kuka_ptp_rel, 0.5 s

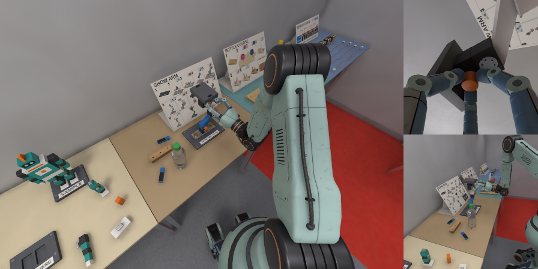R joints 19 45 126 135 99 64, 538 -13 273, 88 45 14, -34 81 -48, 19, tips 0 -17 146, 14 8 147, -16 9 147. Torso joints 262. Base. Camera 42 188 780, 55 -18 -82, -30 -95 0

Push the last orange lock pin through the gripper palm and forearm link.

GRIP(27.5)
SET_thumb({thumb_x 0.0, thumb_y -3.6, thumb_z 0.2})
SET_index({index_x 3.2, index_y 1.7, index_z 0.0})
SET_middle({middle_x -4.8, middle_y 2.4, middle_z -0.4})
